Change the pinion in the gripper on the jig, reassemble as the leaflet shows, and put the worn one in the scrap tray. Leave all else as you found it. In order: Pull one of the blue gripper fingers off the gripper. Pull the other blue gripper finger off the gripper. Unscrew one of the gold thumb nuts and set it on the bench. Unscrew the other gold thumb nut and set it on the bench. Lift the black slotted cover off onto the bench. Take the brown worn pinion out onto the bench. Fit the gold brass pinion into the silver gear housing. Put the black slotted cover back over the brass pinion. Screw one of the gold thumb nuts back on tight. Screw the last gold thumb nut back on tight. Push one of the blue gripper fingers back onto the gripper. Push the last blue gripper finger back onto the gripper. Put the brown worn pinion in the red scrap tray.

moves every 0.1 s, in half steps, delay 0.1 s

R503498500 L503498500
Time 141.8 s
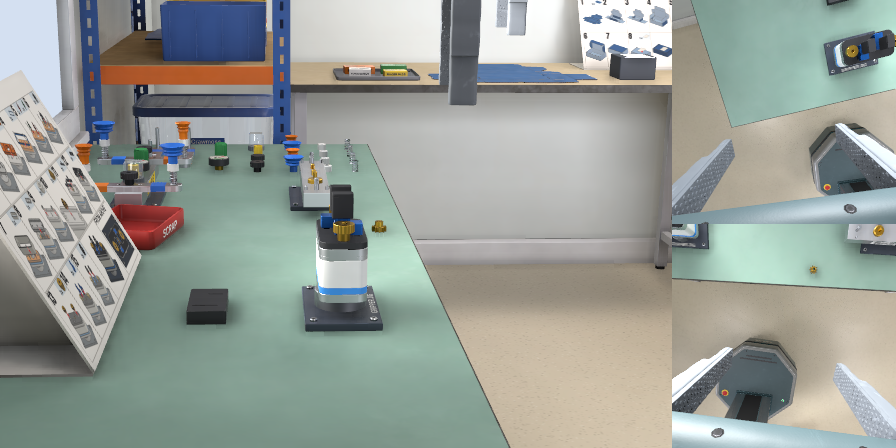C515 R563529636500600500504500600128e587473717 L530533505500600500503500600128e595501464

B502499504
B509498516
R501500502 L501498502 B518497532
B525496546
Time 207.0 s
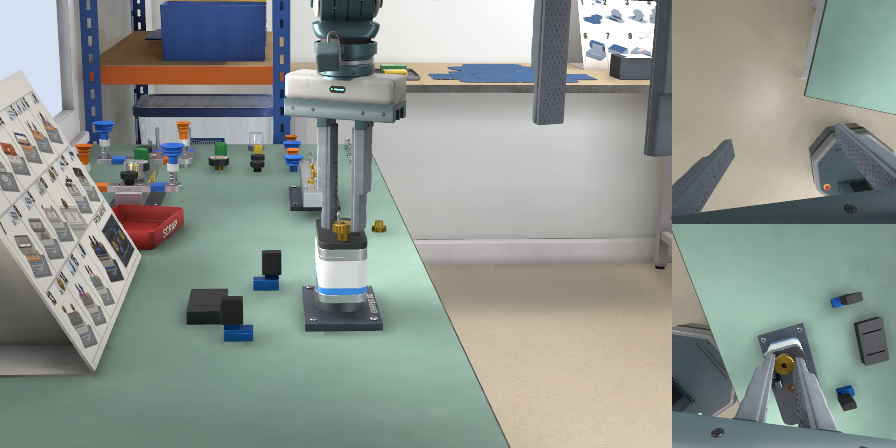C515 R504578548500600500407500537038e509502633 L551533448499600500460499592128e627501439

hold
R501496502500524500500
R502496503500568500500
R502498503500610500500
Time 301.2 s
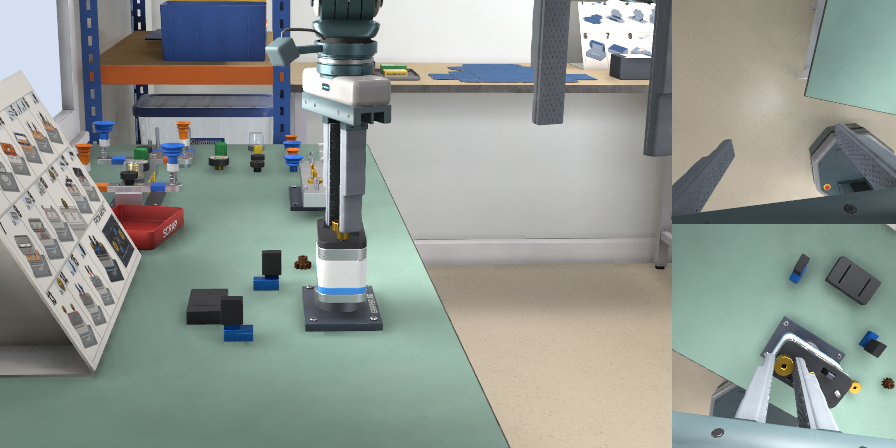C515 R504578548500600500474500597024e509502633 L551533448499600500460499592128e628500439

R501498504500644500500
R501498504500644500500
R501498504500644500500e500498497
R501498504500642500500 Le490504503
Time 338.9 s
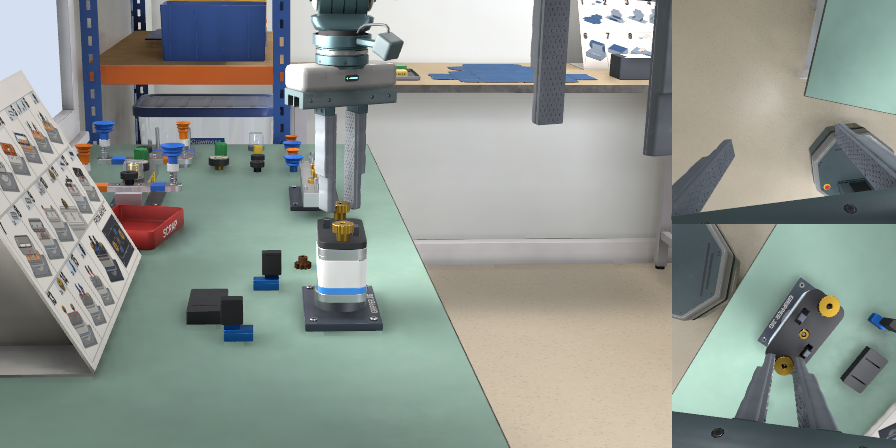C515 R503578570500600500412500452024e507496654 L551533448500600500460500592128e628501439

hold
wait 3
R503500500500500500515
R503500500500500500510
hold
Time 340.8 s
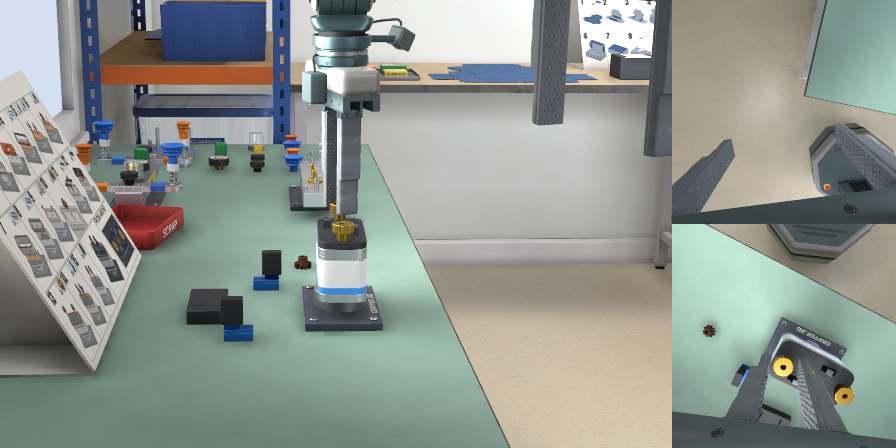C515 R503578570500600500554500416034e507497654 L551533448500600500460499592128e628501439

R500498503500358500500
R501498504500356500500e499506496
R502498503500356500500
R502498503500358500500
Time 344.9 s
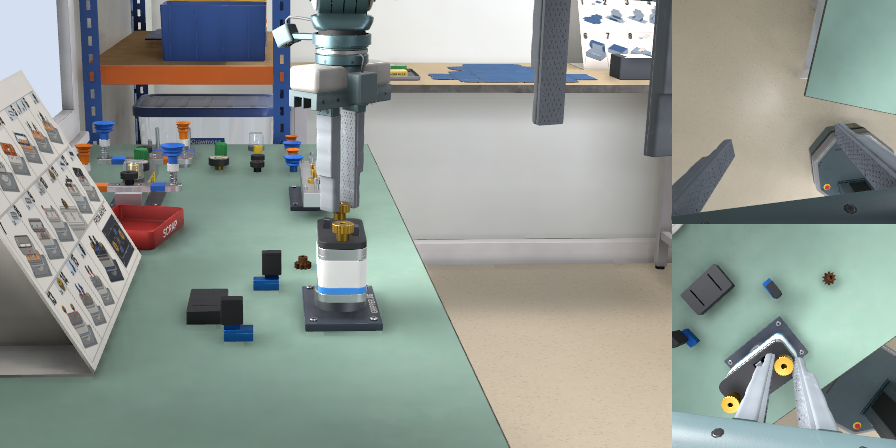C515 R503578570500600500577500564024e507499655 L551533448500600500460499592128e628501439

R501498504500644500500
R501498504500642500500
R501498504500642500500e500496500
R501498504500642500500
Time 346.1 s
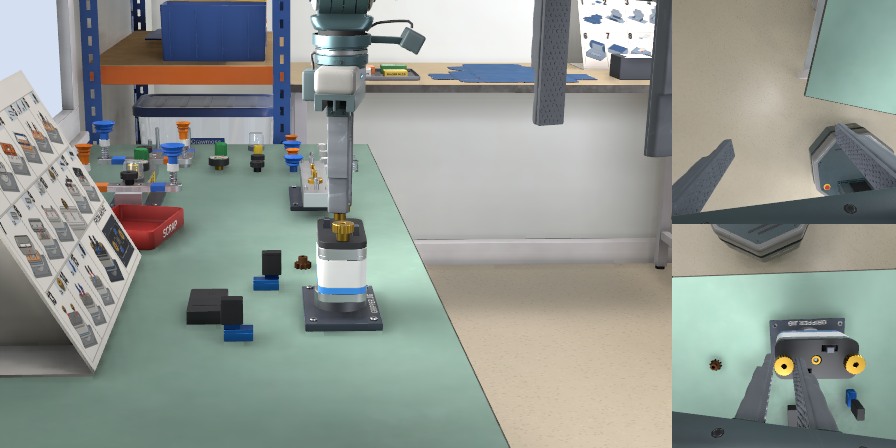C515 R503578570500600500477500403024e507497655 L551533448499600500460499592128e628501439

R502500503500636500500e500496493
R502500503500596500500
R502500503500552500500
hold
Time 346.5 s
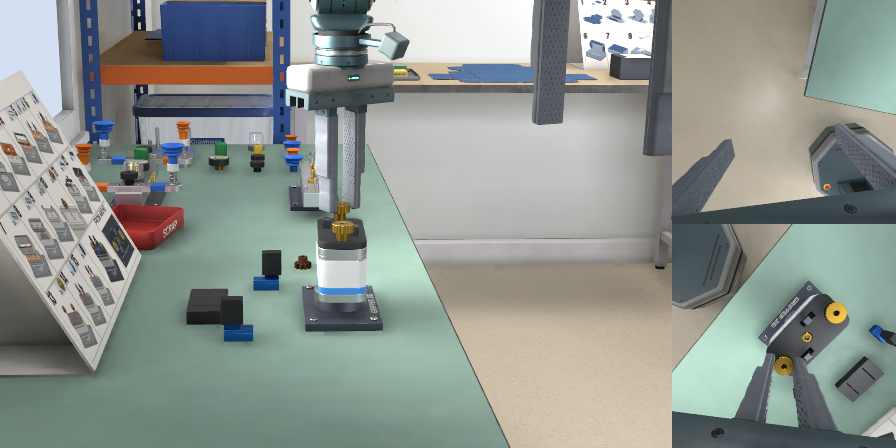C515 R503578570500600500416500445024e507496654 L551533448499600500460499592128e628501439

hold
hold
hold
R502500503500500500515
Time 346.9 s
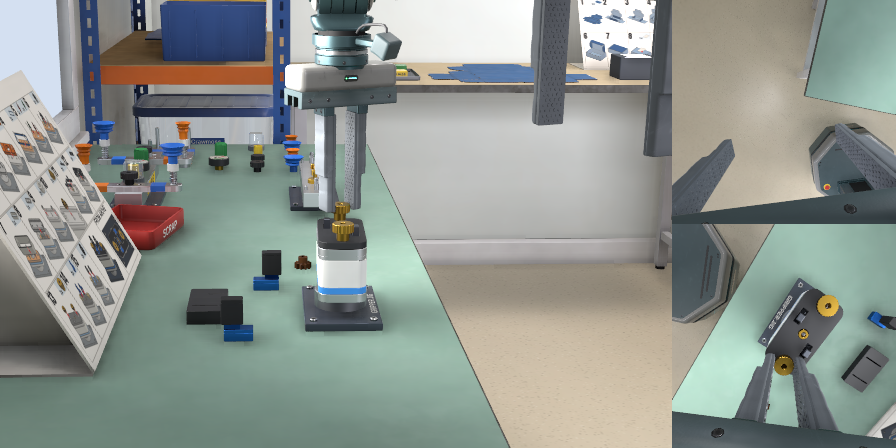C515 R503578570500600500412500453024e507496654 L551533448500600500460499592128e628501439

R502500503500500500510
hold
hold
R498498501500474500500
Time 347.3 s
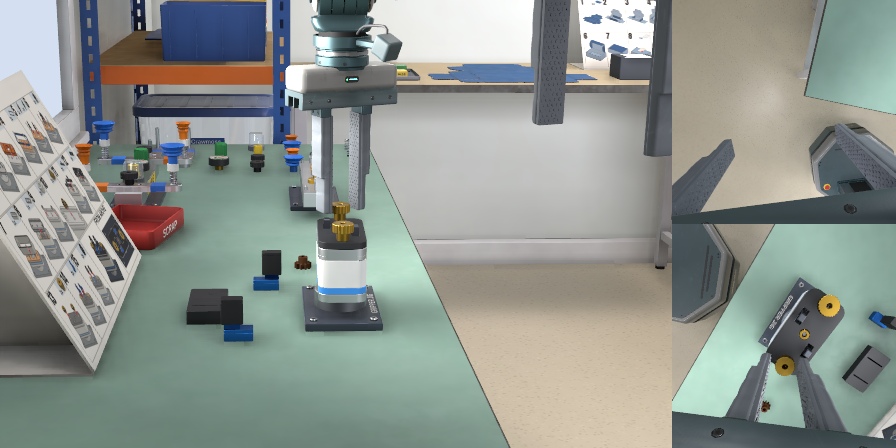C515 R503578570500600500412500453034e507496654 L551533448500600500460499592128e628501439

R498498501500430500500
R501498502500392500500
R501498502498370501500
R502498503498360501500e500502500
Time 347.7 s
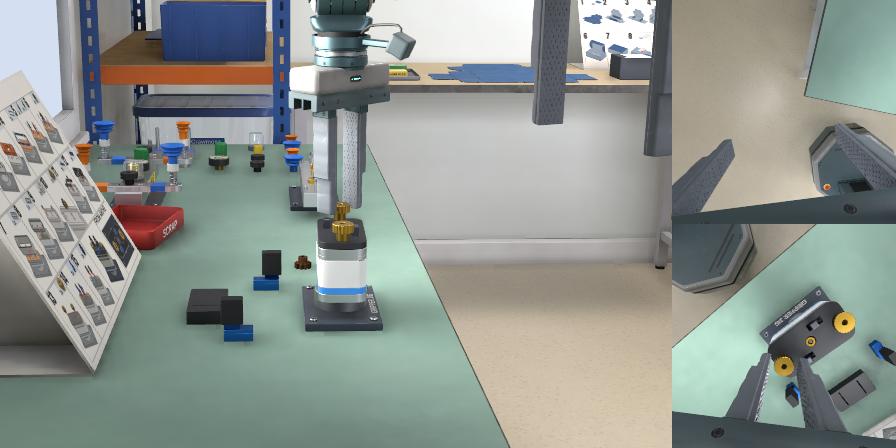C515 R503578570500600500446500416034e507497654 L551533448500600500460499592128e628501439

R501498502500358500500
R501496502500358500500
R501496502500358500500
R500498503500358500500
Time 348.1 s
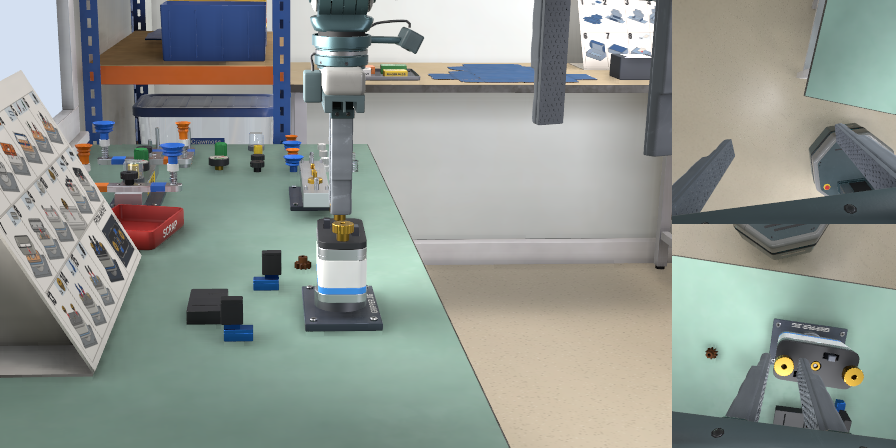C515 R503578570500600500526500403034e507497654 L551533448500600500460499592128e628501439

R501498504500356500500
R502498503500356500500e500502500
R502498503500358500500
R501498502500358500500
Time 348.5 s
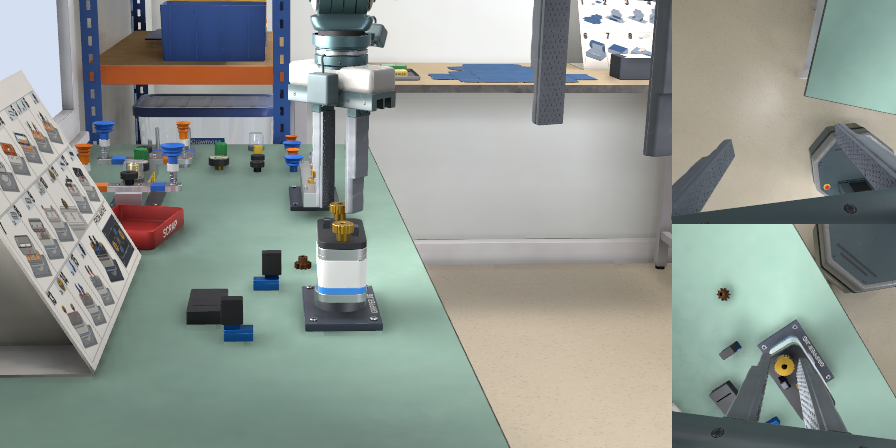C515 R503578570500600500589500454034e507498654 L551533448500600500460499592128e628501439

R501498502500358500500
R501500502500358500500
R502500503500358500500e499504496
R502500503500358500500
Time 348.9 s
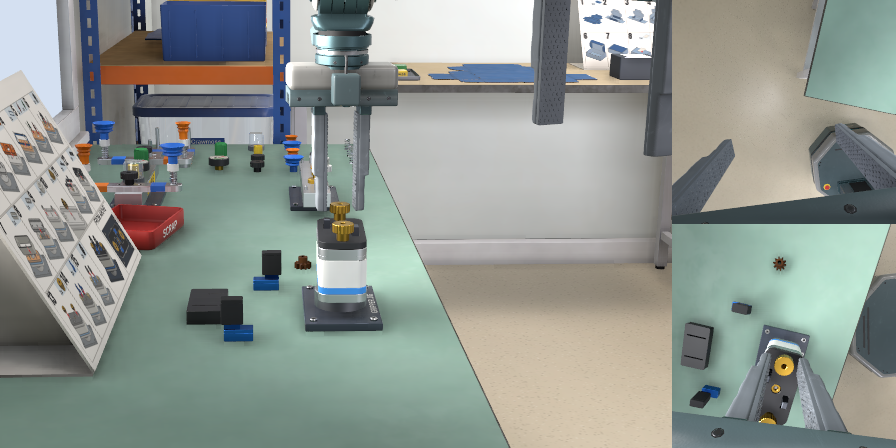C515 R503578570500600500594500534034e507499655 L551533448500600500460499592128e628501439

R502498503500356500500
R501500502500356500500
R500498503500358500500
R500498503500358500500e500502500
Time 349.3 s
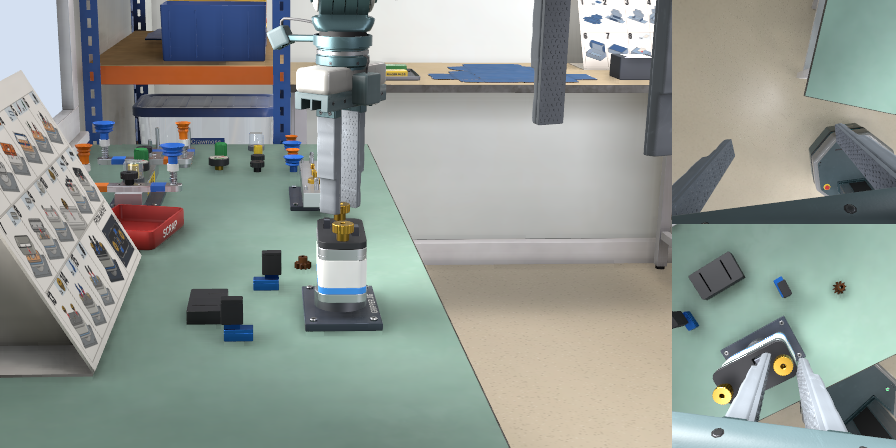C515 R503578570500600500538500593034e507499655 L551533448499600500460499592128e628501439

R501498502500358500500
R501498502500358500500
R501498502500358500500
R501498502500358500500
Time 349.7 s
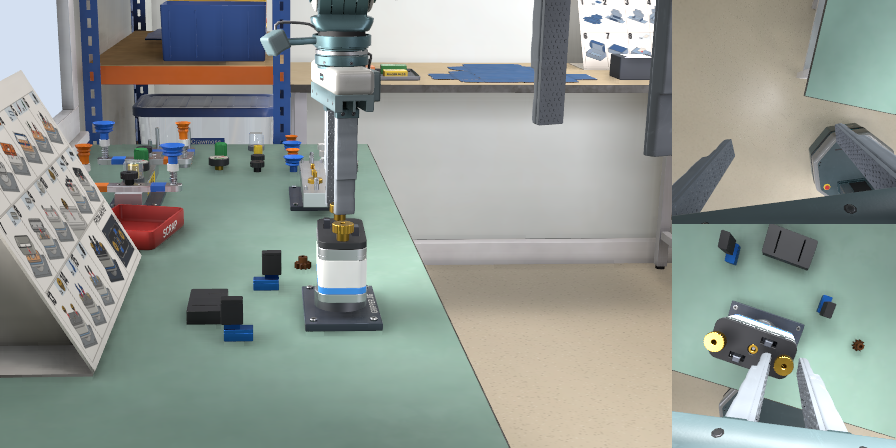C515 R503578570500600500457500590034e507500655 L551533448500600500460499592128e628501439

R502498503500356500500e500500493
R502498503501382502500
R501498502501426502500
hold
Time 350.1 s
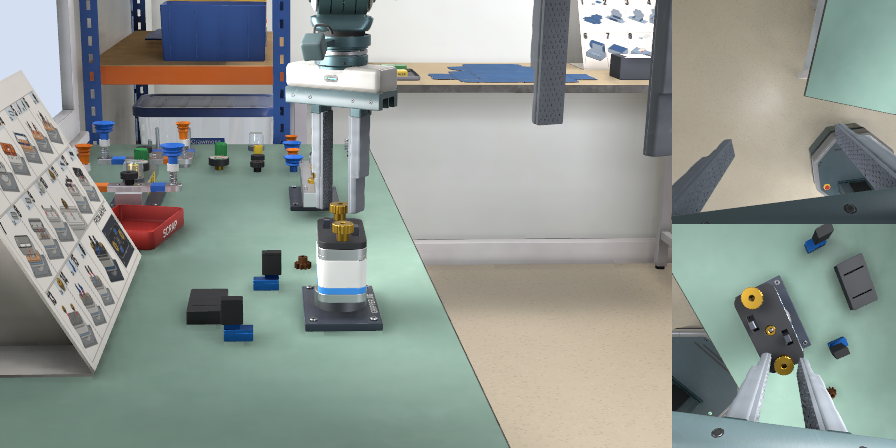C515 R503578570500600500411500546034e507500655 L551533448500600500460499592128e628501439

hold
hold
hold
R502498503500500500495
hold
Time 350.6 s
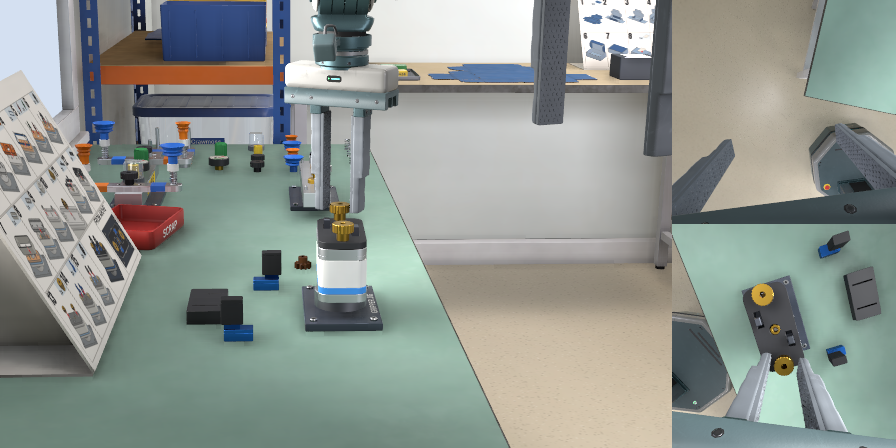C515 R503578570500600500407500538034e507499654 L551533448500600500460499592128e628501439

R502498503500500500495
R500498503
R501498502499500498495
hold
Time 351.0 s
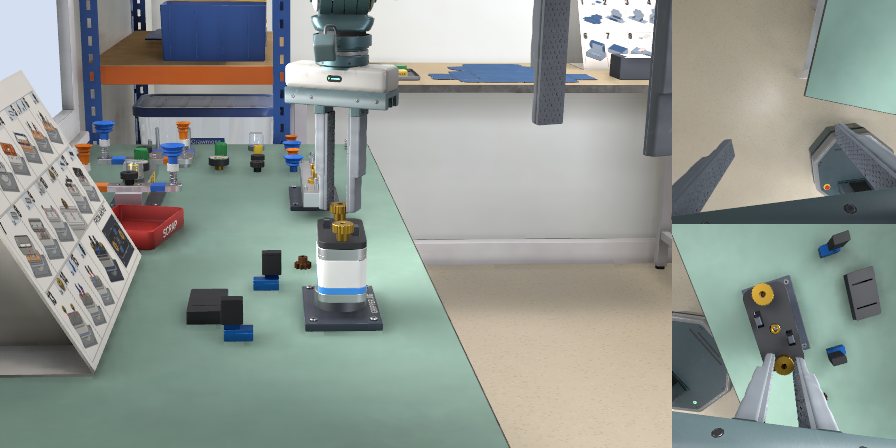C515 R503578570500600500407500538024e507499654 L551533448500600500460499592128e628501439

R501498502498508501495
R501498502498546501500
R501498502498590501500
R501498502500622500500
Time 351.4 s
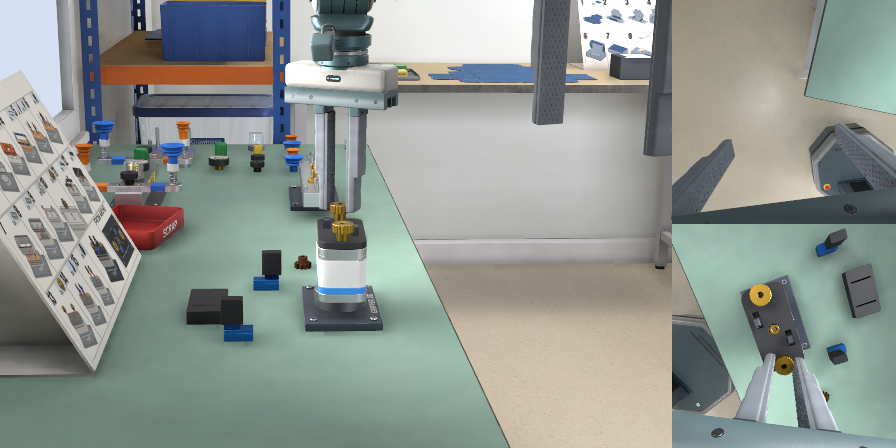C515 R503578570500600500411500545023e507499655 L551533448500600500460499592128e628501439

R501498502500636500500e500498493
R500498503500642500504
R500498503500642500500
R500498503500642500500
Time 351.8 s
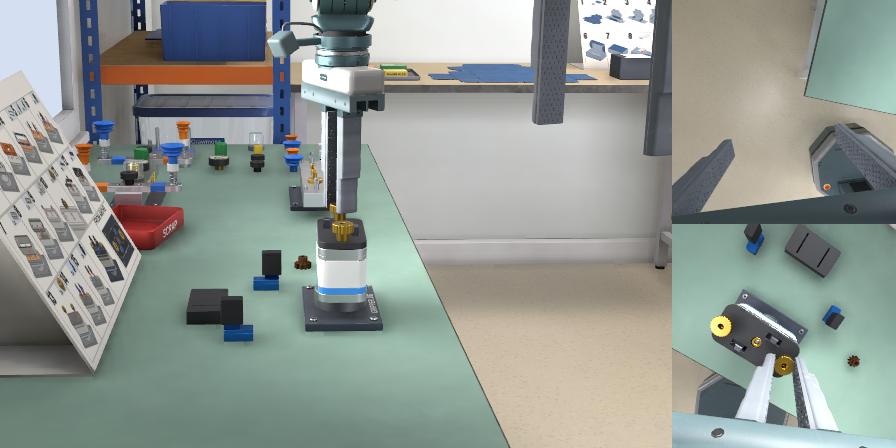C515 R503578570500600500464500593023e507499655 L551533448499600500460499592128e628501439

R501500502498642501500e500496497
R501500502498644501500
R501500502500644500500
R501500502500642500500
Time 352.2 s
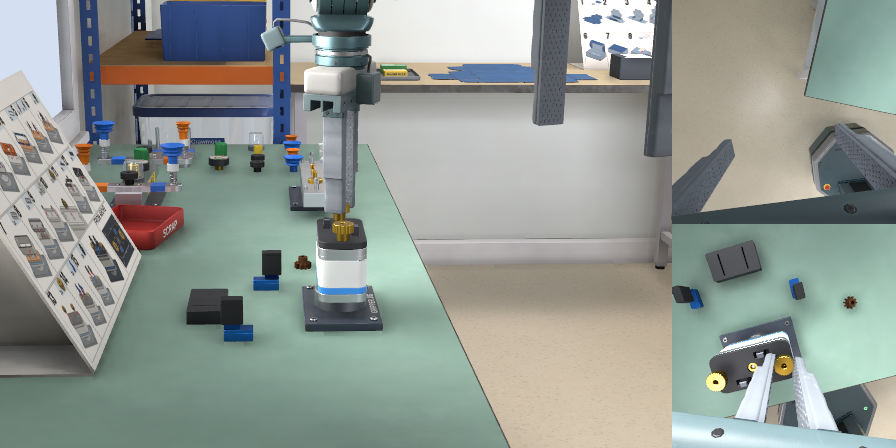C515 R503578570500600500545500589023e507499654 L551533448500600500460499592128e628501439

R501500502498642501500
R501500502498642501500
R502498503498644501500e500496500
R502498503498644501500
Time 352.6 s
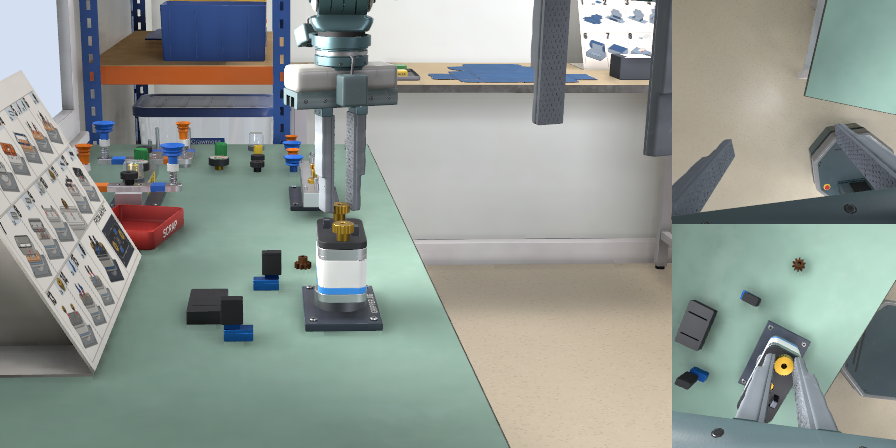C515 R503578570500600500596500527023e507499654 L551533448500600500460499592128e628501439

R502498503500642500500
R501500502500642500500
R501500502500642500500
R501498502500642500500e500494497
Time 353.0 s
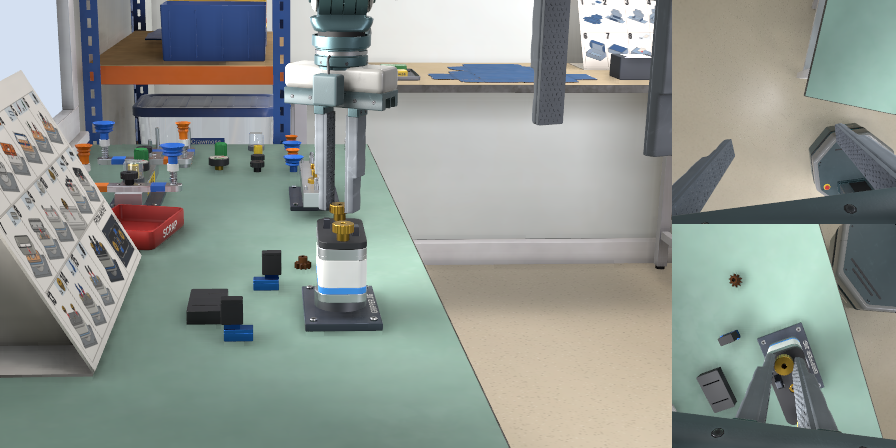C515 R503578570500600500585500447023e507498654 L551533448500600500460499592128e628501439

R502498503500644500500
R502498503500644500500
R501498502500642500500
R501498502500642500500
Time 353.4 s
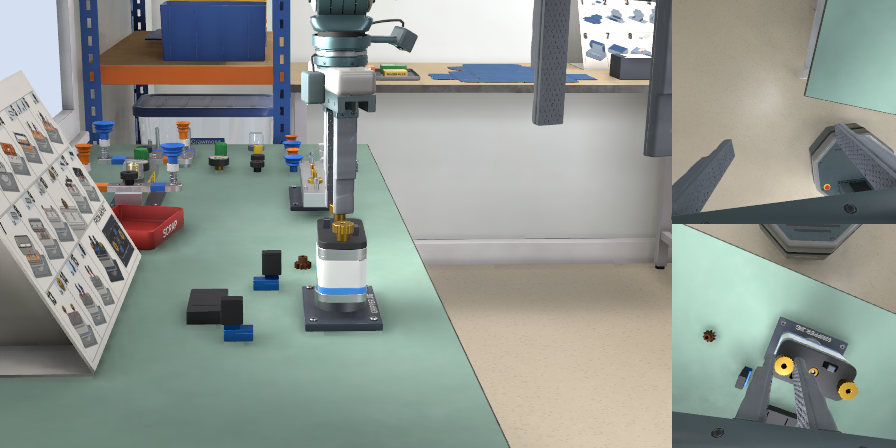C515 R503578570500600500518500402023e507497654 L551533448500600500460499592128e628501439

R501498502500642500500
R501500502500644500500e500496493
R503500500500636500500
R503500500500596500500
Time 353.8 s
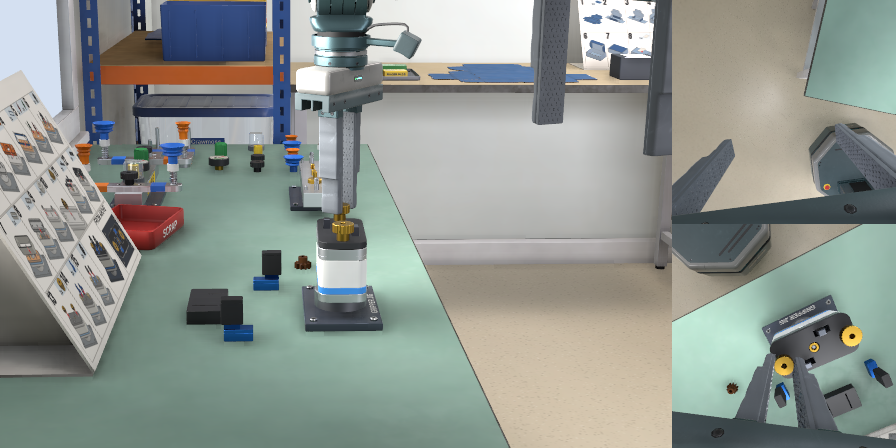C515 R503578570500600500432500427023e507496654 L551533448499600500460499592128e628501439

R502500499500552500500
hold
hold
hold
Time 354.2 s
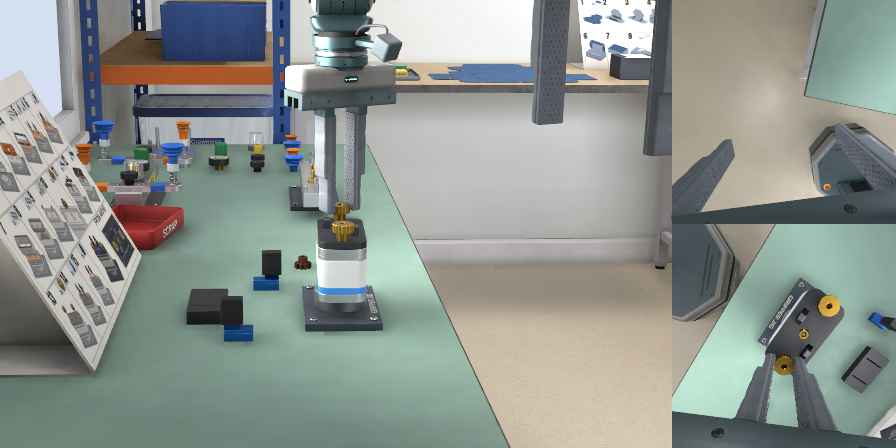C515 R503578570500600500412500452023e507496654 L551533448500600500460500592128e628501439

R501500502
R501500502498500501515
R501500502498500501511
hold
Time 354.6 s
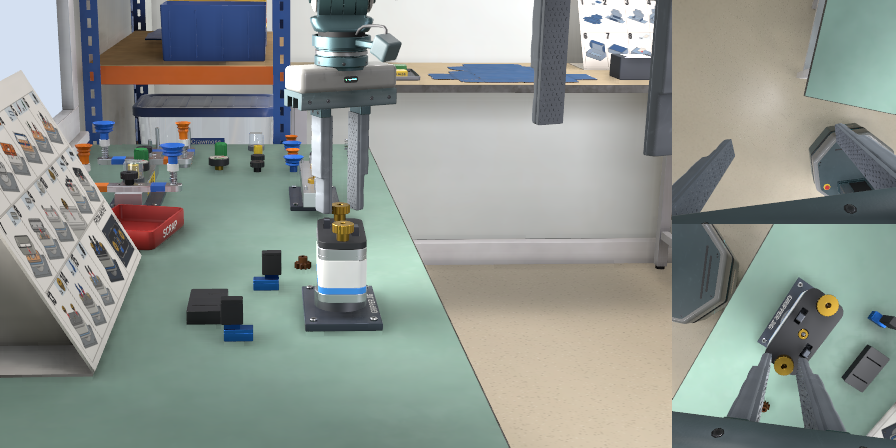C515 R503578570500600500412500453034e507496654 L551533448500600500460499592128e628501439

R501498502500498500500
R501496502500474500500
R501498502500430500500
R501498502500390500500
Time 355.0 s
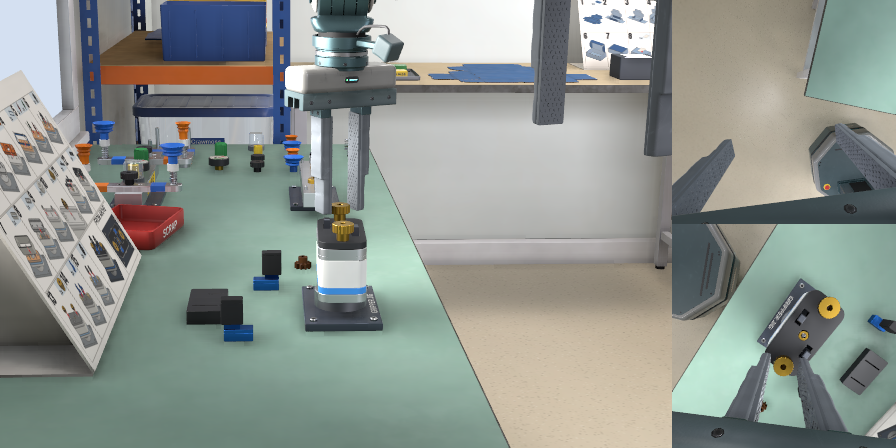C515 R503578570500600500419500441034e507497654 L551533448500600500460499592128e628501439

R501500504500368500500
R501498504500362500500e500504500
R502498503500358500500
R501498502500358500500
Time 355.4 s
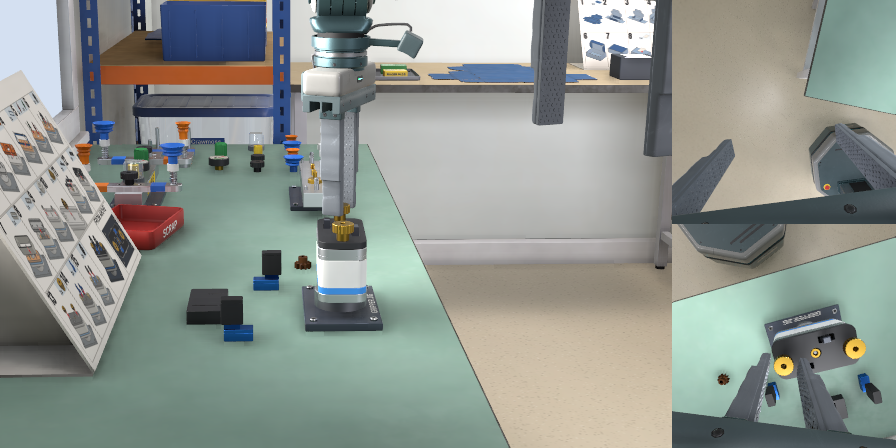C515 R503578570500600500485500401034e507497654 L551533448500600500460499592128e628501439

R501498502500358500500
R501498502500358500500e499506496
R501498502498358501500
R501498502498356501500
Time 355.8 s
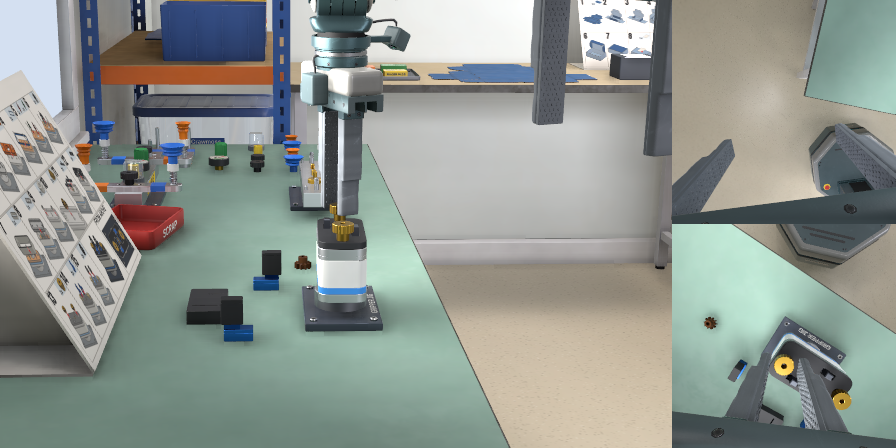C515 R503578570500600500562500422034e507498654 L551533448500600500460499592128e628501439

R502500503500356500500
R502500503500358500500e500502500
R502498503500358500500
R501498502500358500500
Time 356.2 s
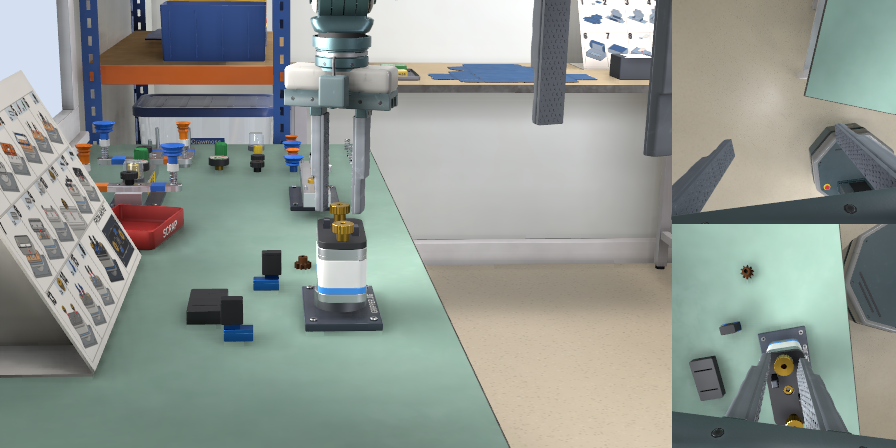C515 R503578570500600500600500494034e507498655 L551533448500600500460499592128e628501439

R501498502500358500500
R500498503500358500500
R501498504500358500500e500502500
R501498504500358500500
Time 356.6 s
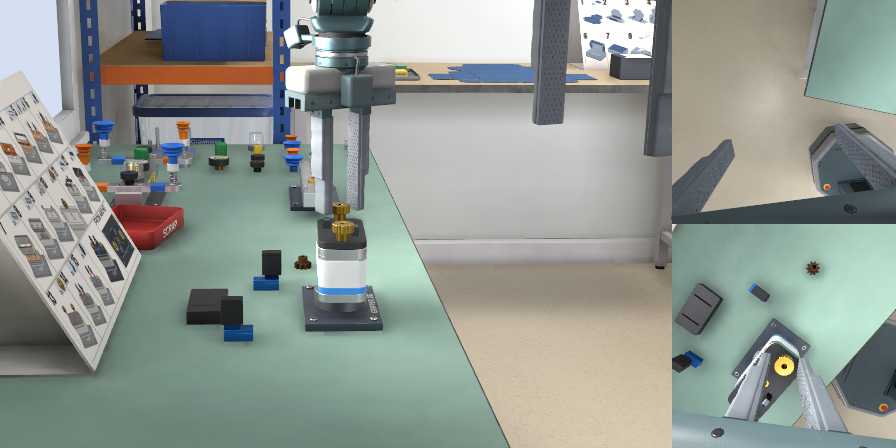C515 R503578570500600500572500569034e507499655 L551533448500600500460499592128e628501439

R501498502500356500500
R501498502500356500500
R501498502500358500500
R501498502500358500500e500500493
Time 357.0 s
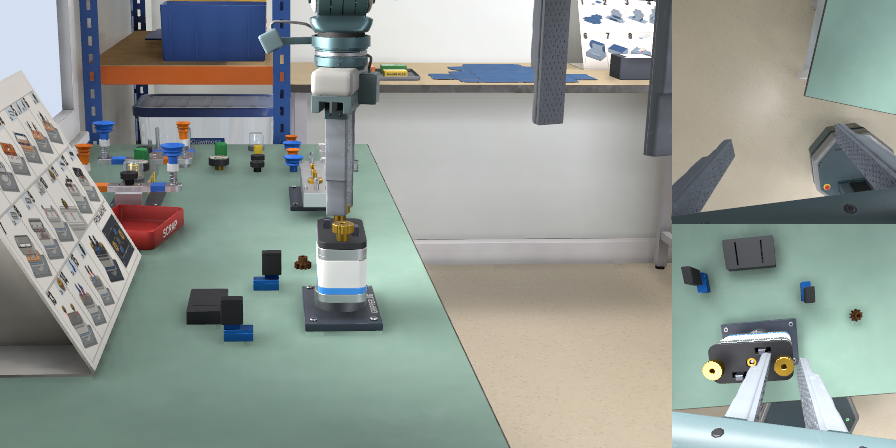C515 R503578570500600500497500600034e507500655 L551533448500600500460499592128e628501439

R501498502500358500500
R501498502500356500500
R502498503498358501500
R501498504498382501500
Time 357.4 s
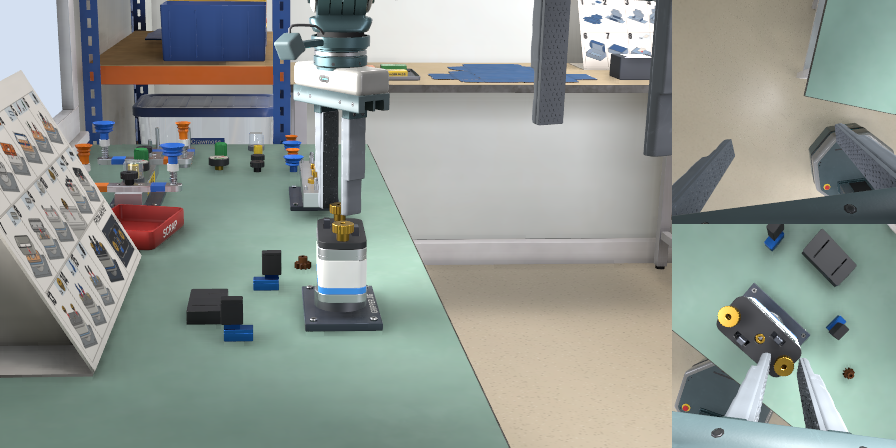C515 R503578570500600500424500565034e507500655 L551533448500600500460499592128e628501439

R501500504500426500500
R500500503501466502500
R501500502
hold
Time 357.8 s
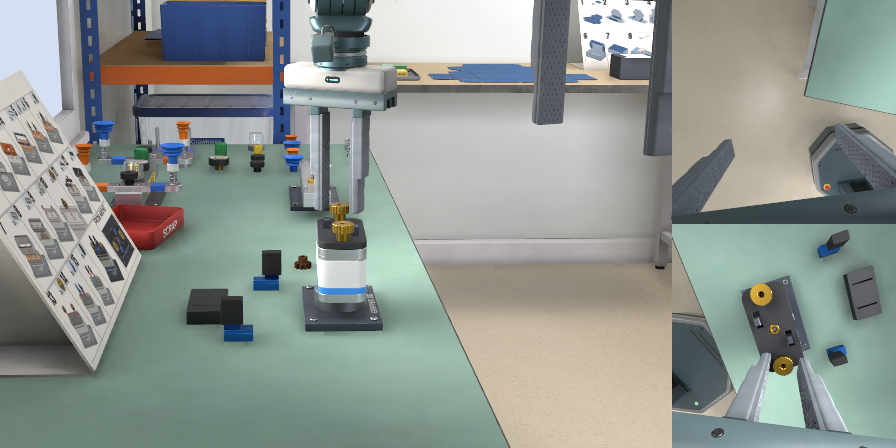C515 R503578570500600500407500538034e507500655 L551533448500600500460499592128e628501439

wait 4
R501498504
hold
hold
hold
